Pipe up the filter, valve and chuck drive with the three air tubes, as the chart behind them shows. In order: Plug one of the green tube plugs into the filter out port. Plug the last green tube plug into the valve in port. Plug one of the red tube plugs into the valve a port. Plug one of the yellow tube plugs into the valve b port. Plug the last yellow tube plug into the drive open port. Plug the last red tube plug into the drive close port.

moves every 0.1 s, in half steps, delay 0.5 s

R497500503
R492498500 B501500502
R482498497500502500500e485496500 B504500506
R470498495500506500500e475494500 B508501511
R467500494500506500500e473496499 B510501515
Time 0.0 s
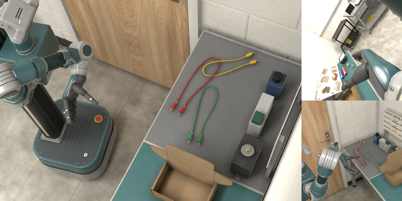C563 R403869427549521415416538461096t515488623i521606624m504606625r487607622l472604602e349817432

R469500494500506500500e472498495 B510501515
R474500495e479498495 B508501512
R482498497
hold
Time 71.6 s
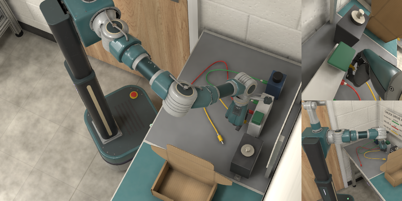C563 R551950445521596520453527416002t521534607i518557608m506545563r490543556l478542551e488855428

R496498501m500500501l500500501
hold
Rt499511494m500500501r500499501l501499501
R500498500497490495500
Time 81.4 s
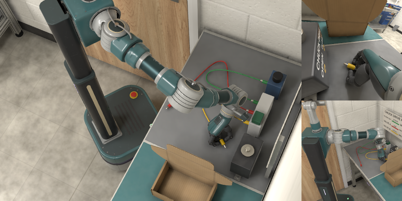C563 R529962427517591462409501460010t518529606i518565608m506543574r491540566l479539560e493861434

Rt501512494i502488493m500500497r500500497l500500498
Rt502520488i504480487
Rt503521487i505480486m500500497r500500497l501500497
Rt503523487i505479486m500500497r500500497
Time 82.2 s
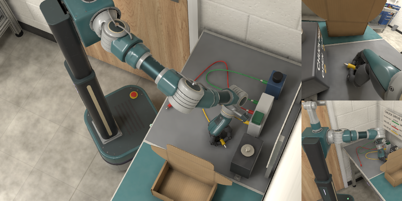C563 R529963426517591462408500460001t518534605i519557606m507543572r491540564l479539558e494862434

R498462501t502516492i504483490m500500497r500501497l500501498
R496452501500498498500t501512494i503486493m500500497l500501498
R498446501501492496500t501509496i502489494r500501498l500501498
R498448501505480495500m500501498l500501498
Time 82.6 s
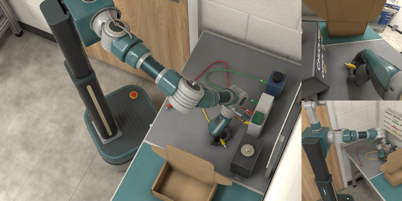C563 R529962427517591461408500460001t518535605i519558607m507543568r490540561l479540555e494862434

R498454501509466490500r500501499
R494466500514456487500m500501500r499502499
R494478499518448486500
R496490499520446487500
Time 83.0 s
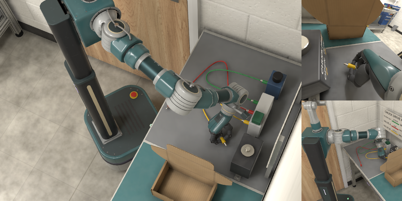C563 R529956427518591462409501460001t518535605i518558608m507544564r490541557l478541553e491859430

R500500498519446488500
R503512497517454490500t501511494i503487492
R510524492514464493500t501514493i503485491
R512526493509476496500t502516491i504483489
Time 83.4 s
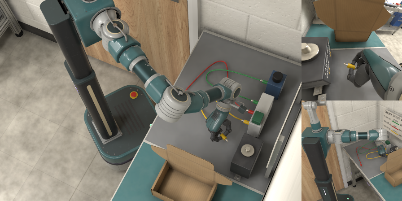C563 R530947427530591472419509442002t518534606i518558608m507545562r490542556l478542551e480854422

R510522494504488499500t502518490i504481487
R505512497i504482488
Rt502513493i503486491m500501499r500501499l500501499
Rt501510496i502489494
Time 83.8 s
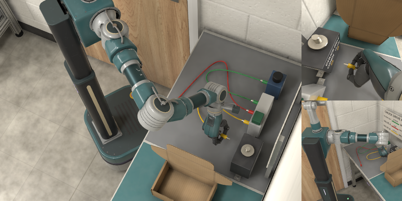C563 R530947427543590497445523419002t518534606i518558608m507545563r490543555l478542551e467852414

Rr500501500
R498500501l501499501
hold
hold
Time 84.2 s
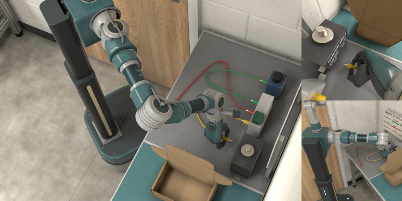C563 R533952426544590506455527415002t518534606i519557608m507545563r490543555l478542551e467852414

hold
hold
hold
R510498494501500502500
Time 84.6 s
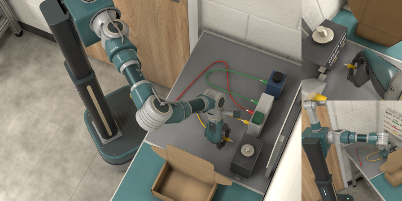C563 R533952426544590506455528415003t518534606i518558608m507546562r490544555l478542550e467852414

R520496487503500505500
R527496484
R522498487503500503500
R517498490501500502500
R510498492
R507498496
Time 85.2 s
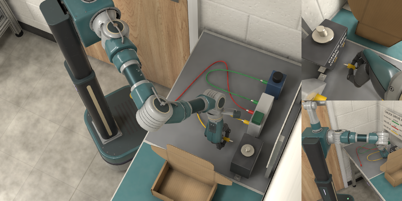C563 R533952425544590506455527415003t518534606i518558608m507546562r490544555l478542551e467852414

R507498496
R507498496
R507498498
Rt502511494i503488492m500499501r500499500
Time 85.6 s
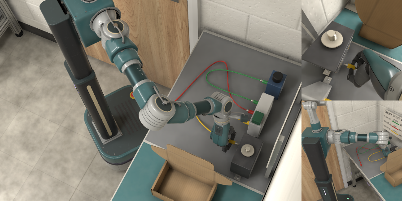C563 R538952422541591508454528416003t518534606i518558608m507546562r490544555l478542551e469852415

R504498499t502514492i503485490
Rt503516491i504483488
Rt503518490i504481487
Rt503520488i504480485
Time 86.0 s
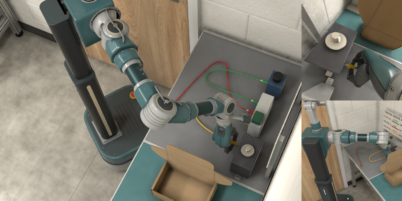C563 R540952421541591507454528416003t517534606i518558608m507546562r490544555l478542551e470853416

Rt503522486i505478483
Rt504522487
hold
hold
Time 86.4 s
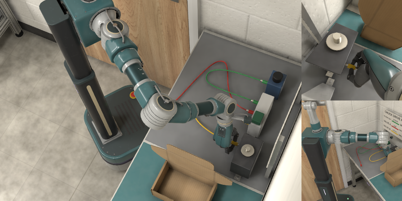C563 R540952421541591507454528416002t517534605i519557608m507545563r490543556l478542551e471853416

R506498500
R511498499
R515498498
R513496499
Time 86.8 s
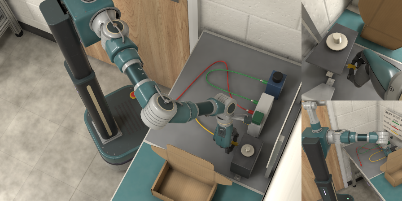C563 R540952421541591507454528416001t517535605i519557608m507545563r490543556l478542551e471853416

R515496498
R517496498
R517496498
R517498498
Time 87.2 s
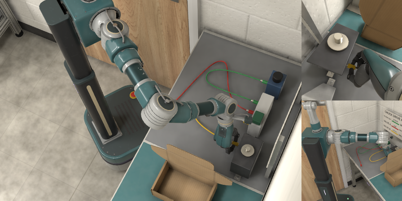C563 R541952421541591507454528416001t518535605i519557608m507545563r490543556l478542551e471853416

R515498500
R513498499
R511498497
R509496498
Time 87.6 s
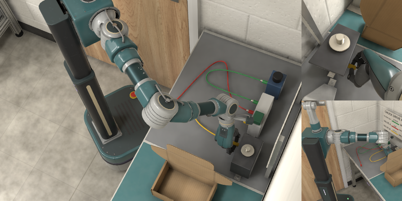C563 R542952420541591507453528416001t517535605i518558608m507545563r490543556l478542551e472853417

R502496500
R495496503
hold
R497496503
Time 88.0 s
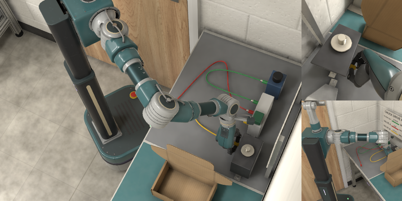C563 R543952420541591507453528416001t517535605i518558607m507545563r490543556l478542551e473853417

hold
hold
Rt502515493i503484490
Rt501504498i501496498
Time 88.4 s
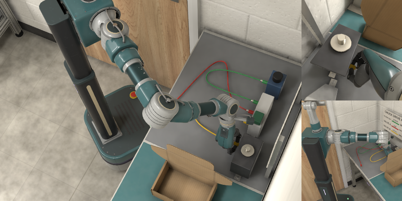C563 R543952420541591507453528416001t517535605i518557607m507545563r490543556l478542551e472853417

Rt500499500i499500500
Rt500498500i500500499
Rt500498500i500500499
R498500501t500497500i500501499
Rt499493501i499507499m500499503r500499502l500499501
Rt499493500i499509499m500499507r500497503l501498505
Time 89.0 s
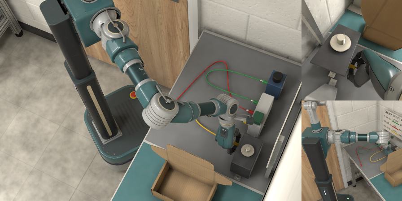C563 R543952420541591507454528416002t518534606i519558608m507545563r490543556l478542551e472853416

Rt499497500i499506500m500498507r500498506l501498505
Rm500500506r500499504l501498504
R496496501i500499500m500500505l500500504
R493488502i500499500r500500502
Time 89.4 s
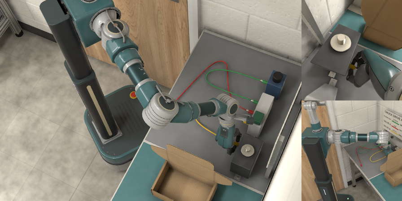C563 R543952420541591507454528416006t518532606i518561608m507545563r490543556l478542551e472853416

R491478504r500500502l500500502
R486464507498506500500r500500502
R480458515498516500500r500500502l501500501
R468460527496532501500r500500502
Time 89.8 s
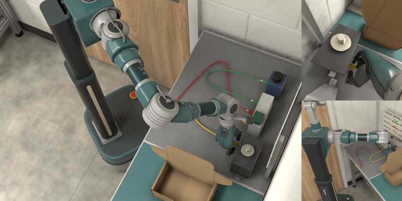C563 R543952420541591507454528416015t517526606i517568607m507543571r490540561l479539556e472853417

R454472542493546502500r500500502
R441486559491556504500
R431496569490562506500
R425502574490566506500
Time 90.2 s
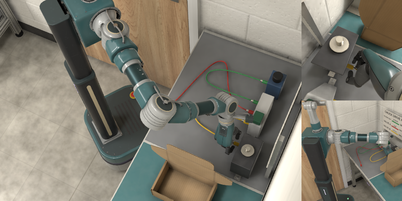C563 R541948421541591507453527416014t517526606i517568607m507543574r490540564l478539559e469852415

R423504575492566508500
R422504577492566508500
R422504577494566509500e537504524
R421504577496566509500e534502521
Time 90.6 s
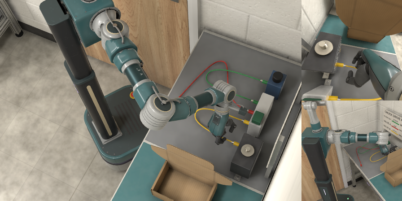C563 R533942428540591492431524432014t517526606i517568607m507543574r490540566l479539560e470852416

R423504575497568512500
R423504575497568512500
R423504575497566512500
R421504575499566510500
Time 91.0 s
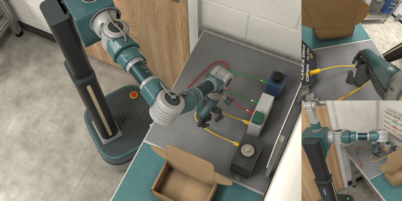C563 R518943442527592471407517468014t517526606i517568607m507543574r490540566l479539560e478854420

R423504573501566511500
R431510567503566511500
R444520556504562509500
R464532536502550507500
